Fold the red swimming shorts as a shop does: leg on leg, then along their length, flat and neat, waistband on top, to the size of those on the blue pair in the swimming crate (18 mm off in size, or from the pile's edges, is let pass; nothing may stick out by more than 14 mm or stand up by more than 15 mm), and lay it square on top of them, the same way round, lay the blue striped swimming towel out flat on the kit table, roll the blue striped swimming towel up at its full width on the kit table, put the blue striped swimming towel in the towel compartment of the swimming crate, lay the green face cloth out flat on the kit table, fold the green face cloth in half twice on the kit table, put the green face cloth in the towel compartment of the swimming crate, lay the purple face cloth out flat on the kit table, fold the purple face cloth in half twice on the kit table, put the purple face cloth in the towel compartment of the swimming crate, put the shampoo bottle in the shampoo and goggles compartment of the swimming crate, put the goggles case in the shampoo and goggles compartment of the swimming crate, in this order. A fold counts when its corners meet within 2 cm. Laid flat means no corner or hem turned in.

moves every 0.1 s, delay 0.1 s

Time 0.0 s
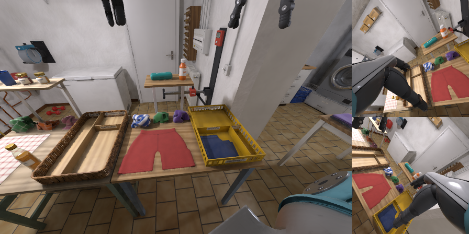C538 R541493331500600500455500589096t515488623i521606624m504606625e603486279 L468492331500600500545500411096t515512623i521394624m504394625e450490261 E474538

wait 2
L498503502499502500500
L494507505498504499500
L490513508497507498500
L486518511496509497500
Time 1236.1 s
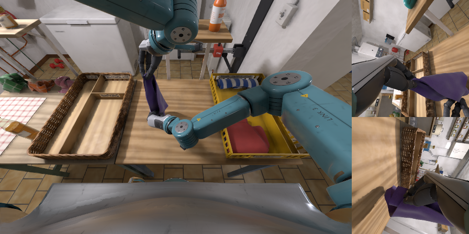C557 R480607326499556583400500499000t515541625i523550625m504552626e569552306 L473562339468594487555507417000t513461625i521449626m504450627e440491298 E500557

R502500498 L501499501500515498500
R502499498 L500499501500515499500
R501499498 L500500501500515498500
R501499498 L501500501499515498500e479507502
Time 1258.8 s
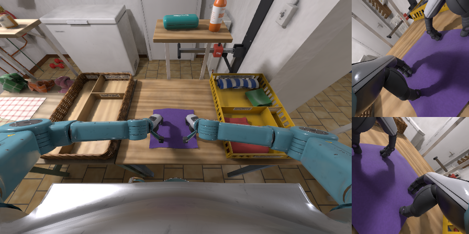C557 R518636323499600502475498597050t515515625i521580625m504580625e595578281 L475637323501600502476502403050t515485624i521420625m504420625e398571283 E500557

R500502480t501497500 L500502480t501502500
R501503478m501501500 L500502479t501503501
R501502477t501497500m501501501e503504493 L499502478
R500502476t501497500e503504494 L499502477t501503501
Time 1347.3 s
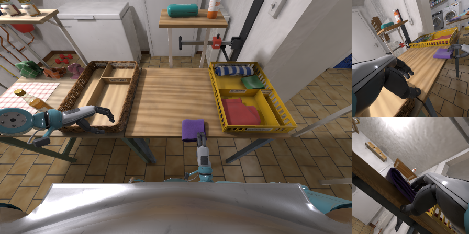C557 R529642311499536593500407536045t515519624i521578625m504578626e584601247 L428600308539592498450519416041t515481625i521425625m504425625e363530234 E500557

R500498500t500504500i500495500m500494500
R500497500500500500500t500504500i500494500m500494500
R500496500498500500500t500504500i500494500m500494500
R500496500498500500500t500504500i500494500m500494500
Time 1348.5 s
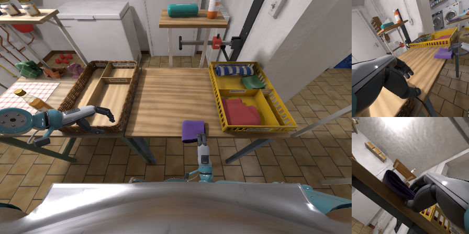C557 R529638311500537593500407537013t516536622i521564624m504565625e586601247 L428600308539592498450519416041t515481625i521425625m504425625e363530234 E500557

Rt500505499m500496499
Ri500493498
Rm500496499
Rt501506499
hold
R500499499i500492498m500496499
Rm500495499
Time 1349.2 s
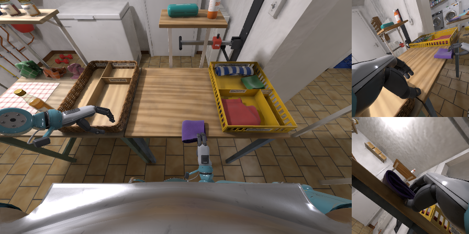C557 R529638311500537593500407537012t516537623i521563625m504564625e586601247 L428600308539592498450519416041t515481625i521425625m504425625e363530234 E500557

R500499499t500506498
R500499499t500507498i499491498
Rm500495498
hold
Rt501508498m501494498
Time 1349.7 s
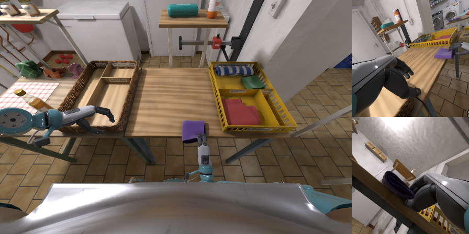C557 R529638311500537593500407537011t516537623i522562625m505562625e587600247 L428600308539592498450519416041t515481625i521425625m504425625e363530234 E500557

hold
hold
Ri500491497
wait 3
R500495501496500500500
R500490502493500500500
R501487502492500500500e515493504
R500485503492500500500
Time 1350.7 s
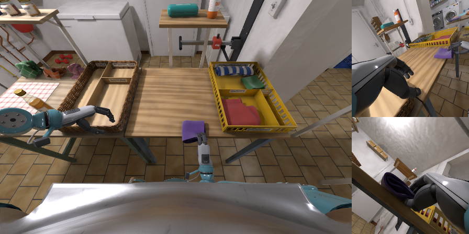C557 R529636311500542591500409542010t516537623i522562625m505562625e589599247 L428600308539592498450519416041t515481625i521425625m504425625e363530234 E500557

R500484503492500500500
R500483504492500500500
R500482506492500500500t500509497
R501481508492500500500
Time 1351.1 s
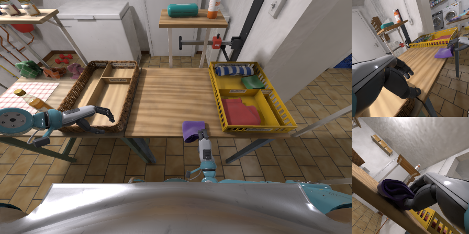C557 R529630312500553585500415553010t516536623i522561625m505562625e595596248 L428600308539592498450519416041t515481625i521425625m504425625e363530234 E500557

R501479509492500500500
R501478511491500500500
R502478513491500500500
R503476514491500500500
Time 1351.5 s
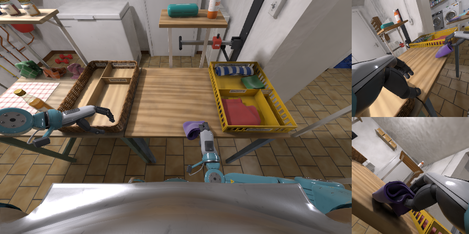C557 R529622316500563577500423563010t516536623i521561625m505561625e600593250 L428600308539592498450519416041t515481625i521425625m504425625e363530234 E500557

R505474515493500500500e510488514
R509472517496500500500e512486515
R514469520497500500500e515483514
R518467522496500500500e517481513
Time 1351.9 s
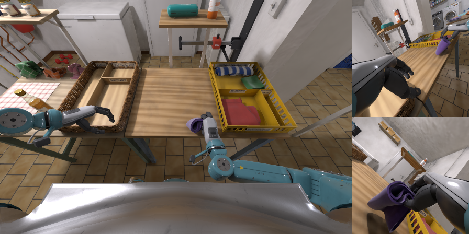C557 R532611322500571571500429571010t516535623i521560625m505561625e604589255 L428600308539592498450519416041t515481625i521425625m504425625e363530234 E500557

R520468521496500500500e518478513
R519471519497500500500
R515478515497500500500
R511485511497500500500
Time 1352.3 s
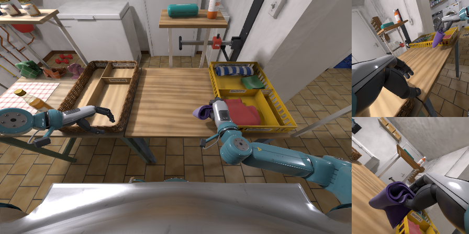C557 R540597332500575566500434575010t516535624i521560625m505561625e612578261 L428600308539592498450519416041t515481625i521425625m504425625e363530234 E500557

R506492506
hold
Ri499493498
hold
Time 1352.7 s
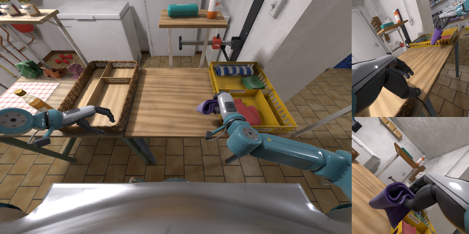C557 R542594334500576564500436576010t516535624i521560625m505561625e613577262 L428600308539592498450519416041t515481625i521425625m504425625e363530234 E500557

hold
hold
Rm500496499 B502500500
B511499500
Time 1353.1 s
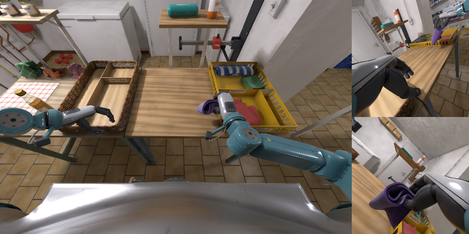C557 R542594334500576565500435576010t516535624i521560625m505561625e613577262 L428600308539592498450519416041t515481625i521425625m504425625e363530234 E500557

Ri500493498 B525498500
R500501503499500500500 B539497499
R500502503 B549496499
Rm500496499 B554495499
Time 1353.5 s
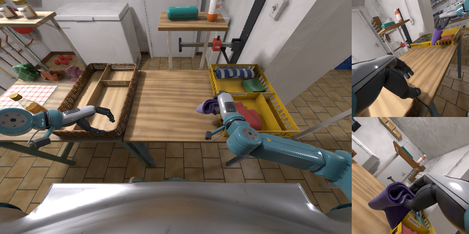C557 R542594334500576564500436576010t516535624i521560625m504560625e613577263 L428600308539592498450520416041t515481625i521425625m504425625e363530235 E500557

B551496500
B543497500
Rt501511497i499493498 B530498500
B513499500
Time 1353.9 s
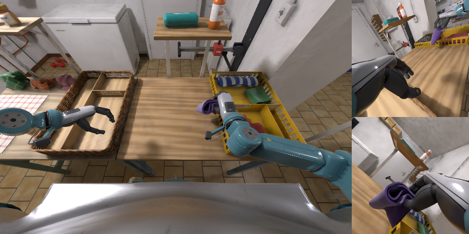C557 R542595333500577564500436577010t516535624i521559625m504560625e613577261 L428600308539592497450519416041t515481625i521425625m504425625e363530233 E500557

hold
R500498497t501512496i500492497m500495498
hold
hold
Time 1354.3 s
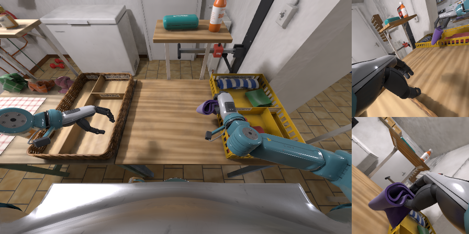C557 R542594334500577564500436577010t516534624i521559625m504560625e613577263 L428600308539592498450520416041t515481625i521425625m504425625e363530235 E500557

hold
hold
hold
hold
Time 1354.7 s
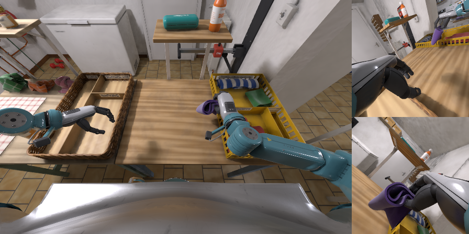C557 R542594334500577564500436577010t516534624i521559625m504560625e613577262 L428600308539592498450519416041t515481625i521425625m504425625e363530234 E500557

hold
hold
hold
hold
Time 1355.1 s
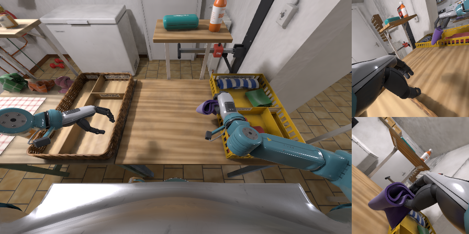C557 R542594334500577564500436577010t516534624i521559625m504560625e613577262 L428600308539592498450519416041t515481625i521425625m504425625e363530234 E500557

hold
hold
hold
hold
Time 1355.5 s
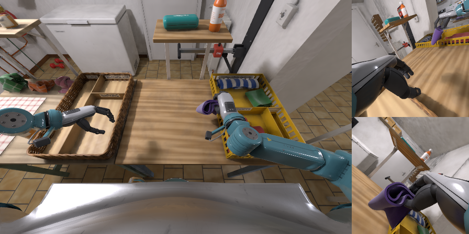C557 R542594334500577564500436577010t516534624i521559625m504560625e613577262 L428600308539592498450519416041t515481625i521425625m504425625e363530234 E500557

hold
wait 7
R510498506
R519495513
R523495517501500500500
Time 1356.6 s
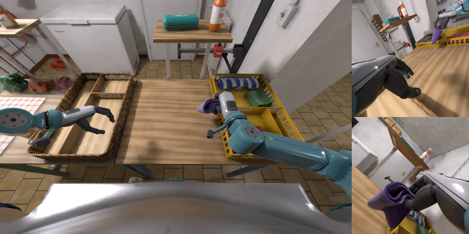C557 R545594335500577564500436577010t516534624i521559625m504560625e614576262 L428600308539592498450519416041t515481625i521425625m504425625e363530234 E500557

R523495517
R523496517
R522496517
R522497518
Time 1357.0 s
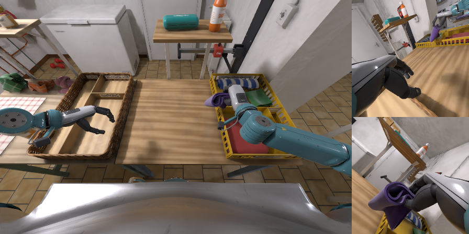C557 R554592343500576565500435576010t516534624i521559625m504560625e620568260 L428600308539592498450519416041t515481625i521425625m504425625e363530234 E500557

R522497518501500500500
R521498518
R521499519
R521500520501500500500e505489501
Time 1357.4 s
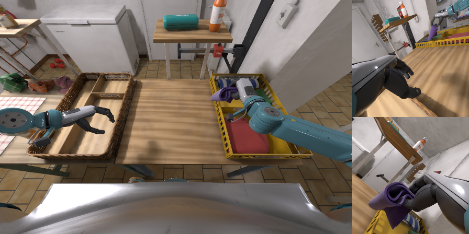C557 R563591351500576565500435576010t516534624i521559625m504560625e623563259 L428600308539592498450519416041t515481625i521425625m504425625e363530234 E500557

R522500521
R522500522
R522501523
R523501524
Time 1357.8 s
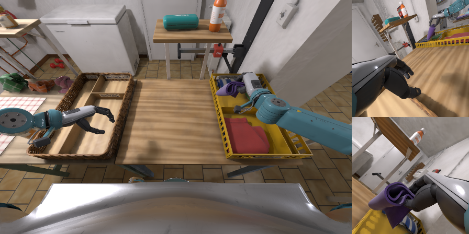C557 R573591360500575566500434575010t516534624i521559625m504560625e625559259 L428600308539592498450519416041t515481625i521425625m504425625e363530234 E500557

R523502525501500500500
R521502525
R520503524
R519503522
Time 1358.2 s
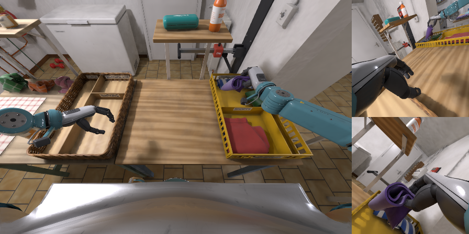C557 R582592371500575566500434575010t516535624i521559625m504560625e624559261 L428600308539592498450519416041t515481625i521425625m504425625e363530234 E500557

R518503521
R516504520501500500500
R514505519
R511510518501500500500
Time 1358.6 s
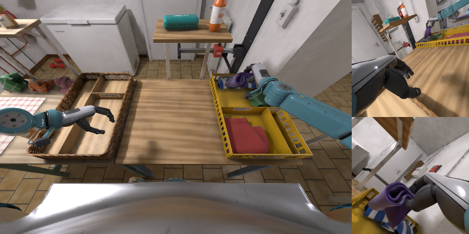C557 R589594380500575567499433575010t516535624i521559625m504560625e622560265 L428600308539592498450519416041t515481625i521425625m504425625e363530234 E500557

R510516516
R508524513501500500500e487516507
R506525510502500500500e485520505
R503525505e485521501
